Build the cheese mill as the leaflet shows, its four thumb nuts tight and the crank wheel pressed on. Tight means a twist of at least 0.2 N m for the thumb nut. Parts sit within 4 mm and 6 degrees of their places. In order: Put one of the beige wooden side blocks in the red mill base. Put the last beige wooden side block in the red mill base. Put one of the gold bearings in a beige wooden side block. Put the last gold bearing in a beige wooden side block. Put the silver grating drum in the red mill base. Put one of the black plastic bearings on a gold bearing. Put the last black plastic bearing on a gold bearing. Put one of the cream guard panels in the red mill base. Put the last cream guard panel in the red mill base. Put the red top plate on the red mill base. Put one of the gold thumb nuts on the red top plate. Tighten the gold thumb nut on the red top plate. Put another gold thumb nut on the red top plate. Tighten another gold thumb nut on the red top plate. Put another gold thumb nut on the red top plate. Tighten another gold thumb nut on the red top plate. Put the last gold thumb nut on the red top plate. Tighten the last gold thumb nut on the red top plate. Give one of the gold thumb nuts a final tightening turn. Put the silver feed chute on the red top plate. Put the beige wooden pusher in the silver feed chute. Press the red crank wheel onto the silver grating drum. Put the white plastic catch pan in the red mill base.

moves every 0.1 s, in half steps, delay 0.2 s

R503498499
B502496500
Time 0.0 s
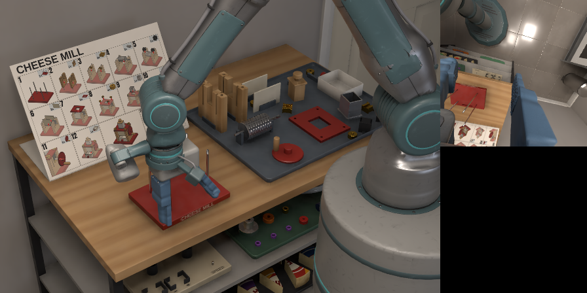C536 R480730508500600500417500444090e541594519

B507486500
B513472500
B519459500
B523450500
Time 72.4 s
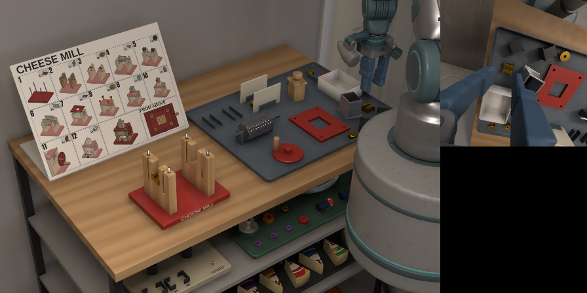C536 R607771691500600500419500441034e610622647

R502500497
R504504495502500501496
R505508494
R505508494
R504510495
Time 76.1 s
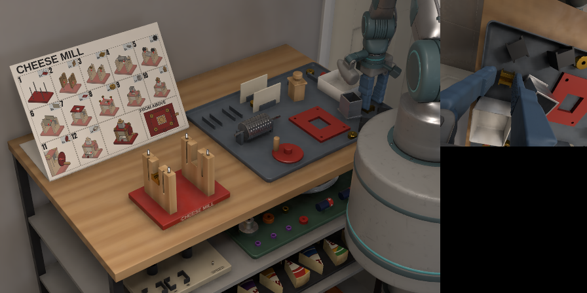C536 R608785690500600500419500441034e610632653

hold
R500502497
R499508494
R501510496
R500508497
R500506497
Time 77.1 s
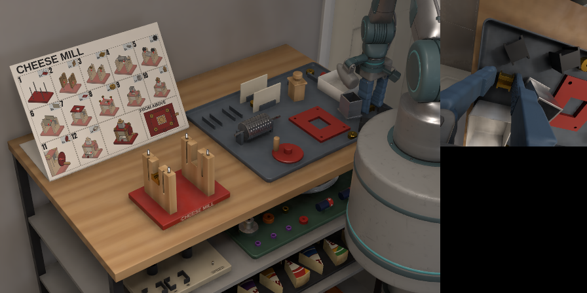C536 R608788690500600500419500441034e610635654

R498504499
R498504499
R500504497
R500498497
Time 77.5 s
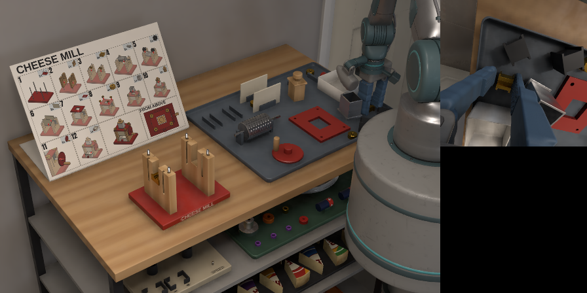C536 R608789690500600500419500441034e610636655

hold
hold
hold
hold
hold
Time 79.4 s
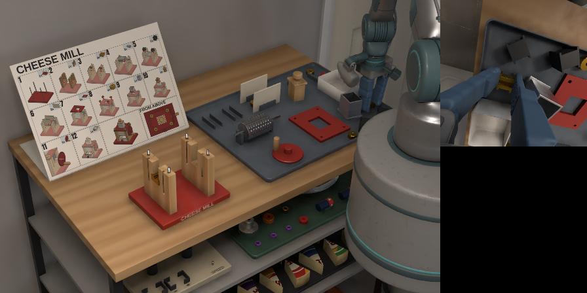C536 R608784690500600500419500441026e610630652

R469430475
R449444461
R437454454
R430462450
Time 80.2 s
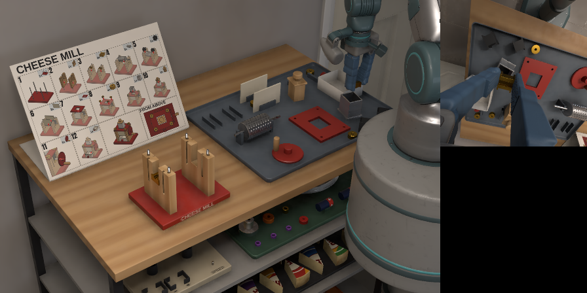C536 R590761677500600500419501442026e598611635

R428490443500498500500
R425490443
R424488442
R426486442
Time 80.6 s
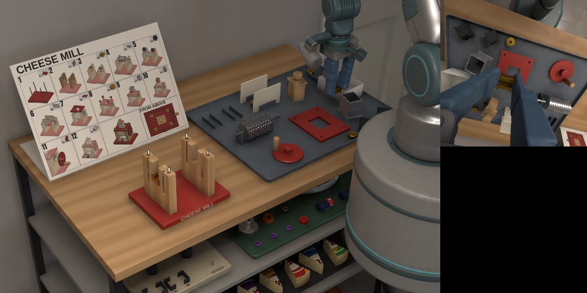C536 R575760666501600501419501441026e587608628

R427484444
R427486443499498502500
R427488444
R426488445
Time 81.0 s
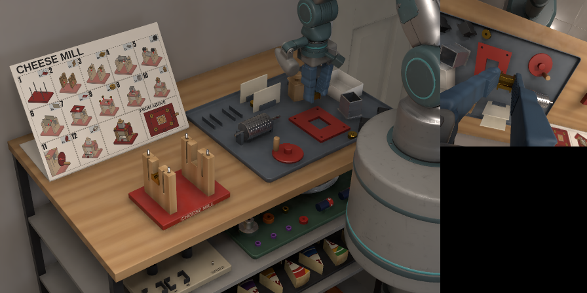C536 R559757654501600501419501441026e578605620

R425488446
R427488444
R431488443
R432488441499498502500
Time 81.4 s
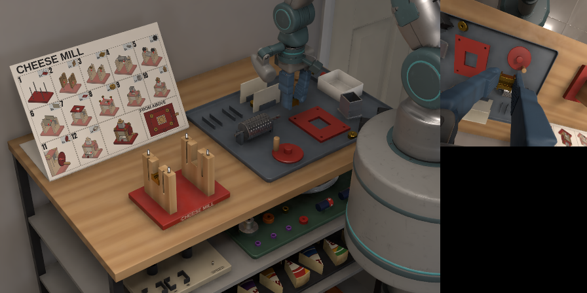C536 R544755643501600501420501440026e569604612

R433490442
R430492444
R426490445
R424488444
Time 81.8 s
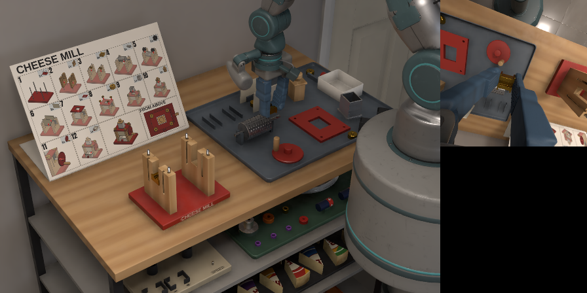C536 R529754631501600500420501439026e561604603

R427488444
R429488445499498502500
R429488445
R429488445
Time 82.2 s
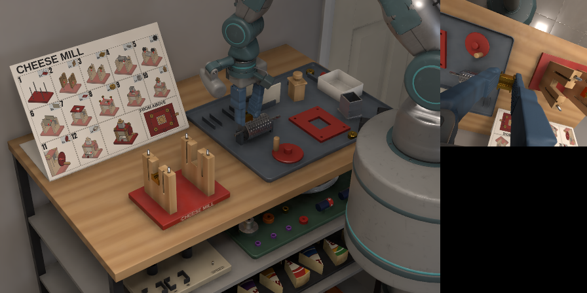C536 R513752619501600500420501439026e554605595

R429490445
R429492445
R434494448
R451502459
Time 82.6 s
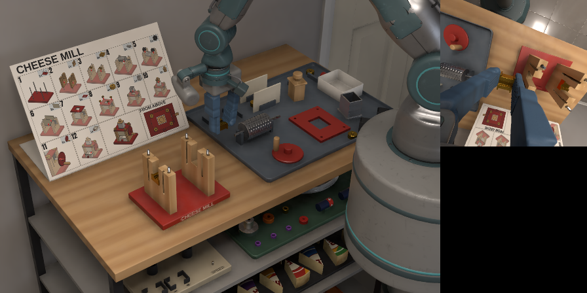C536 R498750608501600500421501439026e548608587

R469510471
R488508486
R498502496
hold
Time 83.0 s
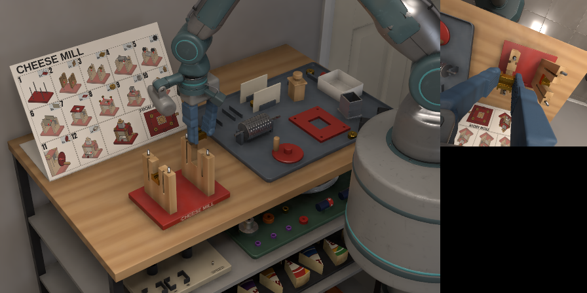C536 R488752600501600500421501439026e543611584

hold
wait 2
R506496499
R507496501
hold
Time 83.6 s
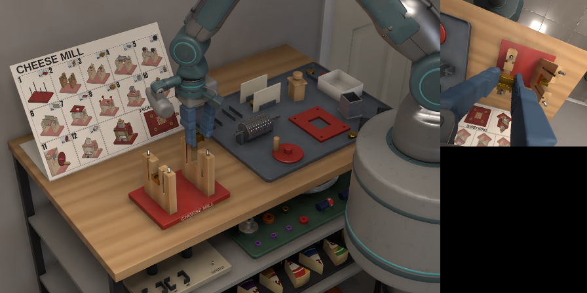C536 R488752600501600500421500439026e543611584

hold
hold
R503500500
R503504500
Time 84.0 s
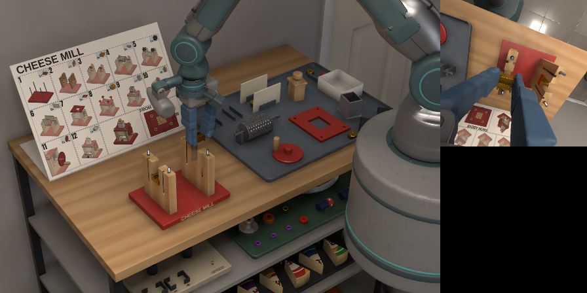C536 R488752600500600500421500439026e544611584

R503506500
R503508500
R503508500
R503510500
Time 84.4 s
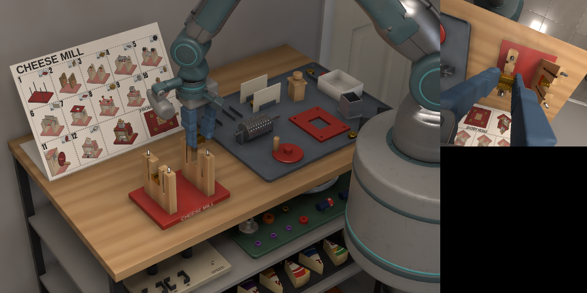C536 R488754600501600500421500439026e543612584

R503508500
R503504500
R503500500
hold
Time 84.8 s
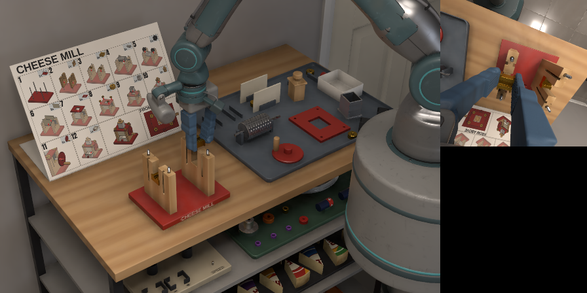C536 R488756600501600500421500439026e541614585

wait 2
R504498498
R506500499
hold
R503498500
hold
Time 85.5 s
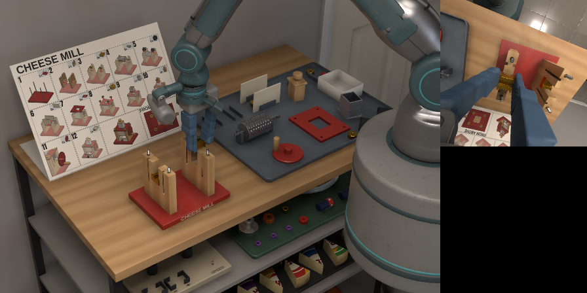C536 R489757600500600500421500439026e541614585

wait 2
R503498500
R504500501
R504502501
R504502501
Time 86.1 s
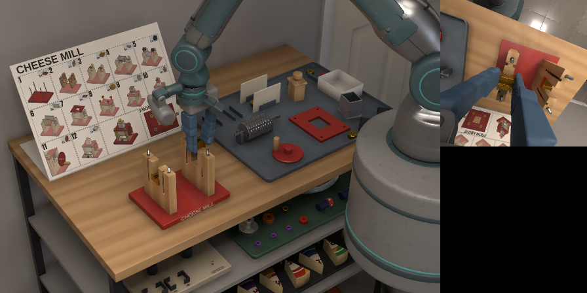C536 R489757600501600500421500439026e541614585

R504504501
R503504500
R503504500
R503506500
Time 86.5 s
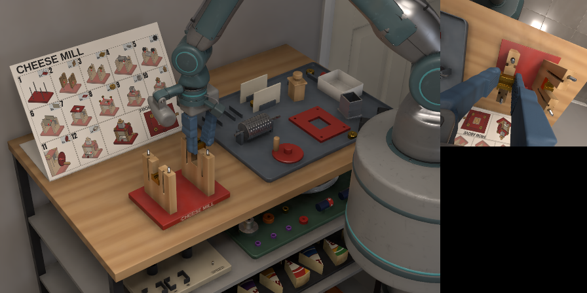C536 R489758600500600500421500439026e540615585

R503508500
R503510500
R503510500
R503510500
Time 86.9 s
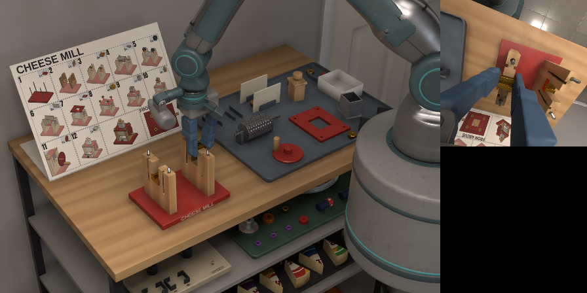C536 R489761600501600500421500439026e539616586

R503508500
R503508500
R503508500
R503508500
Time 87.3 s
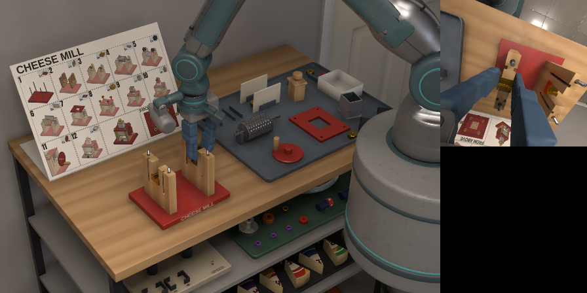C536 R489763600500600500421500439026e538618586

R503508500
R503508500
R503510500
R503510500
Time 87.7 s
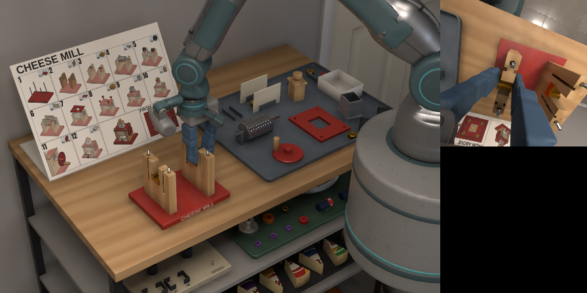C536 R489766600501600500421500439026e537620586

R503508500
R504508498
R504508498
R503506500
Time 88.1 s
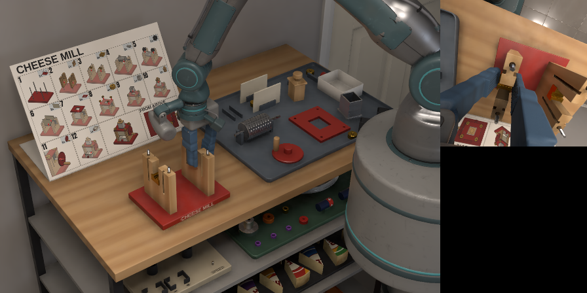C536 R489768600500600500421500439026e535621587

R502502501
R502502501
R503504500
R503508500
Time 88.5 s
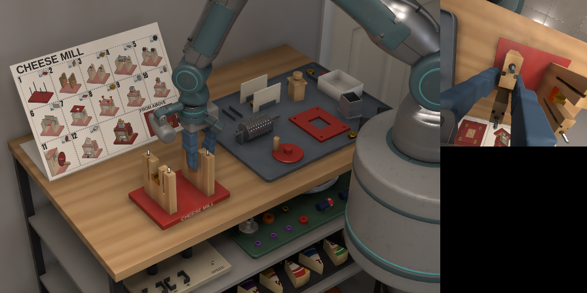C536 R489769600500600500421500439026e535622587

R503498500
hold
hold
hold
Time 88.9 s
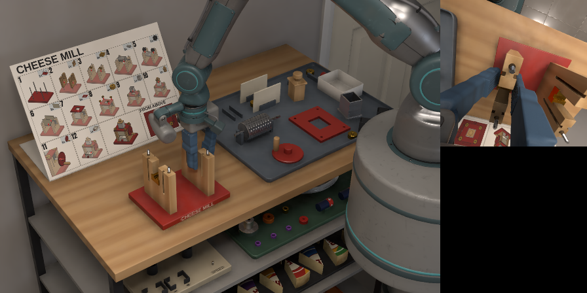C536 R489769600501600500421500439026e535622587

hold
hold
R503498500500500500514
R503498500500500500508
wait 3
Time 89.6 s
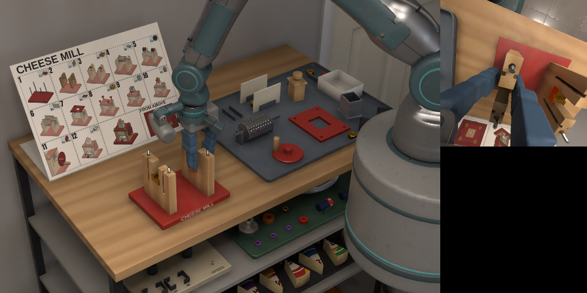C536 R489769600500600500421500439037e535622587

hold
R504494498
R502492497
R500486497
R498478499
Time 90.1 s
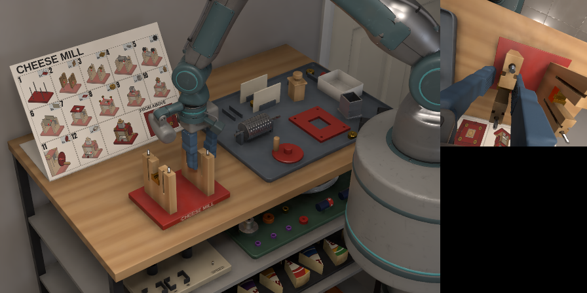C536 R489769600501600500421500439034e535622587

R501464498
R504450498
R504442498
R503440500
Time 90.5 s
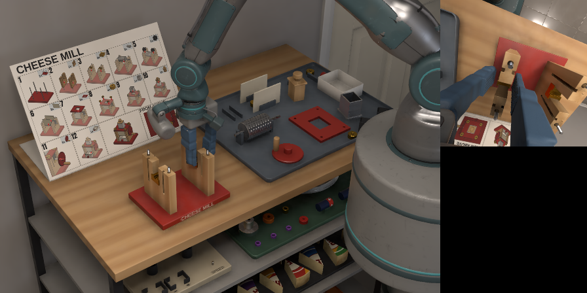C536 R488764600500600500421500439034e538618586

R504448501
R504458501
R503472500
hold
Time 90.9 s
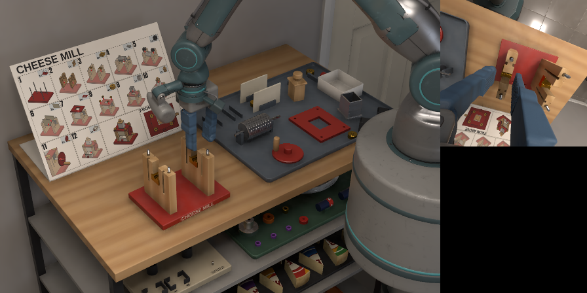C536 R488753600500600500421500439035e543611584

R503496500
hold
hold
R509496507500492500530
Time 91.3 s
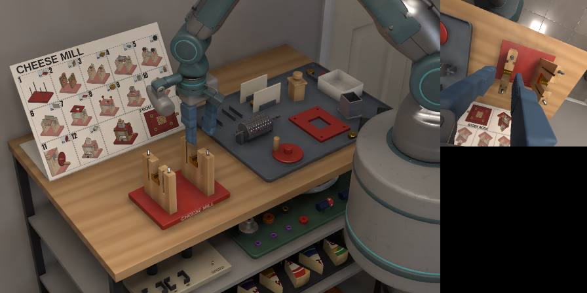C536 R488751600501600500421500439034e544611584

R516494518500484500500
R524490530499474502500
R529488536499466502500
R530486541500464500500
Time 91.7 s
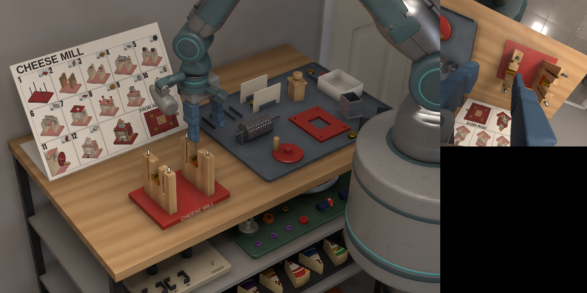C536 R491750604500600500428500431065e546610586

R532490541500462500500
R535496541500462500500
R538502542500462500500
R539506542502464499500
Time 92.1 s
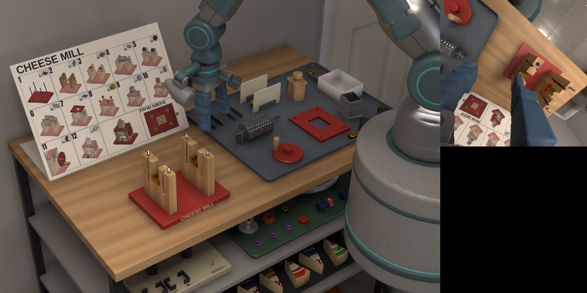C536 R497749612500600499449499414064e550608591

R538508541502464499500
R537510541502462499500
R537510540500462500500
R537508540500464500500
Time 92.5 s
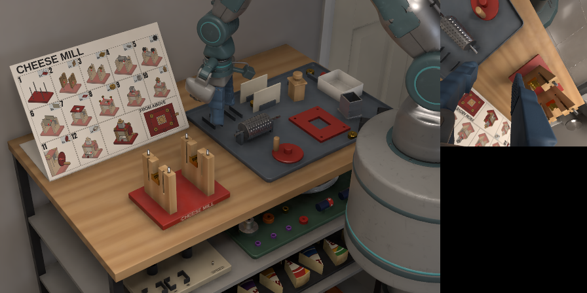C536 R504751621500600500475500403064e552608596

R538506540500464500500
R539508541502462500500
R540510542502462500500
R539510541500464500500
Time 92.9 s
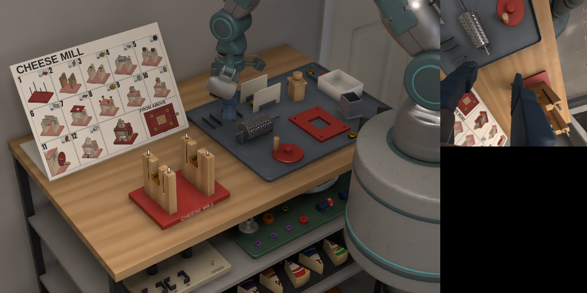C536 R512753630500600500502500400064e555608602

R541508540500464500500
R540508540500462500500
R538508541502462500500
R536508542502464501500
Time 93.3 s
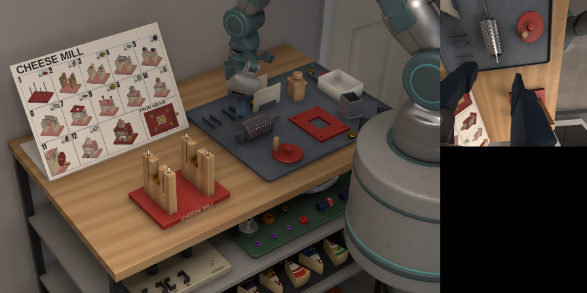C536 R520755638500600499528499404064e558609608

R536506541500464500500
R537508541500466500500
R537516540501470498500
R537534535503482499500
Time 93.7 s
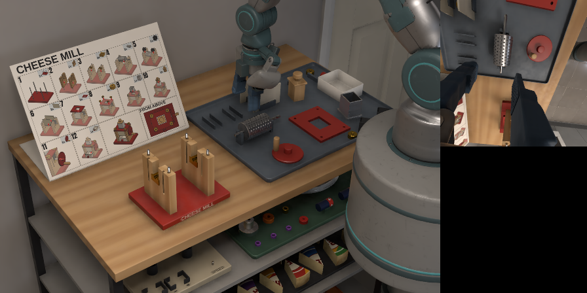C536 R527758647500600499552499415064e562611614

R531552529
R518554516500500500500
R506544505
R501522498
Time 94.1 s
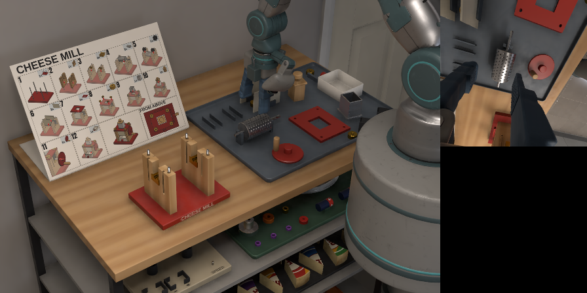C536 R533767653500600499559499419064e561617622

R502506497
hold
hold
R500506500
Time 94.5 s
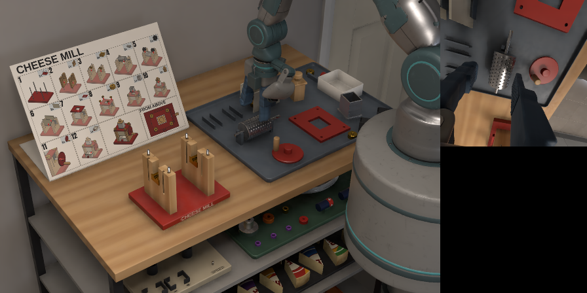C536 R533770653500600500559500419064e560620623

R498516499
R498528496
R498536496
R501538498502498501500
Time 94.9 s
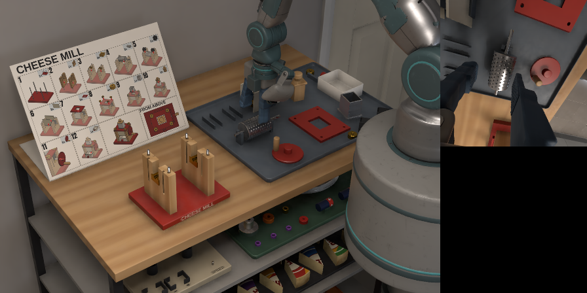C536 R532774653500600500559500419064e558622625

R503540500
R503538500
R500538500
R499530502
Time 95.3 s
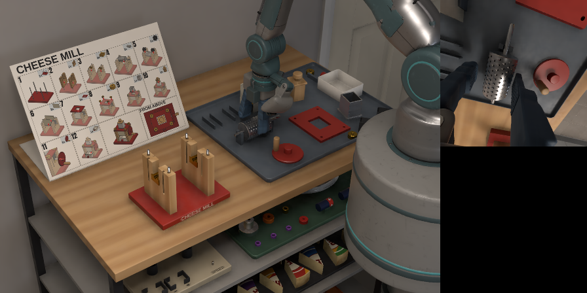C536 R532783653500600500560500420064e555629628

R499522502
hold
hold
R503498500
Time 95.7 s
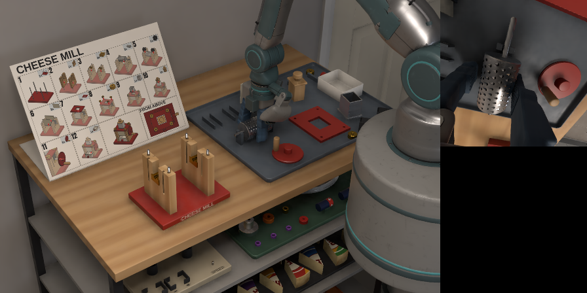C536 R531788654500600500560500420064e553634630

R503498500500500500488
hold
R501498498
hold
R501498498500500500460
